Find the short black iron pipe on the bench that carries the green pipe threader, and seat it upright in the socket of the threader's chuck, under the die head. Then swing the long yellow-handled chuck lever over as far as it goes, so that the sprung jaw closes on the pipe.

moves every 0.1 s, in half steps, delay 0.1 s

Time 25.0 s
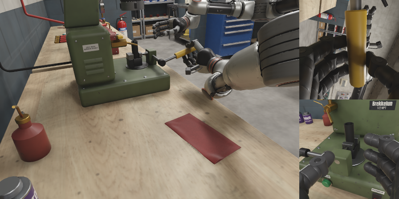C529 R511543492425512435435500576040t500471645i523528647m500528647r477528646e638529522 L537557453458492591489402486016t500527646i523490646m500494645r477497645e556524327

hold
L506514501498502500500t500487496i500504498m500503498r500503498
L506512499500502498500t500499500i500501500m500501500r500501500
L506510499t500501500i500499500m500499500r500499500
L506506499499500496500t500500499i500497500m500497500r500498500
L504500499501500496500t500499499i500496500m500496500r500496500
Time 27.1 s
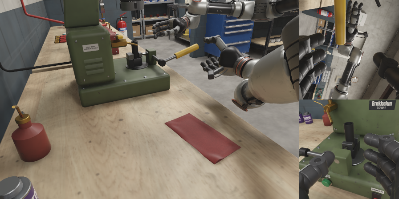C529 R511543492425512435435500576040t500471645i523528647m500528647r477528646e638529522 L550550426458494591482403485065t500543645i523459647m500460646r477460647e552517302

hold
hold
hold
hold
hold
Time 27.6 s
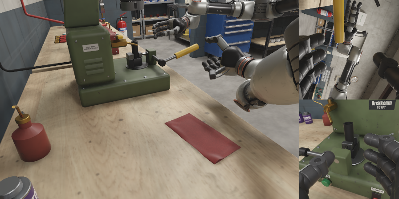C529 R511543492425512435435501576040t500471645i523528647m500528647r477528646e638529522 L550550425458493591482403485065t500543645i523459647m500460646r477460647e552517302

L500500500
hold
hold
hold
hold
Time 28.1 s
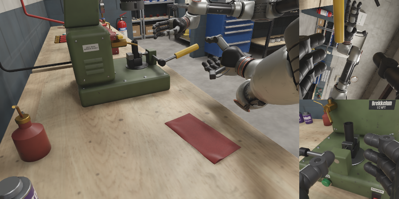C529 R511543492425512435435501576040t500471645i523528647m500528647r477528646e638529522 L550550425458493591482403485065t500543645i523459647m500460646r477460647e552517302

done
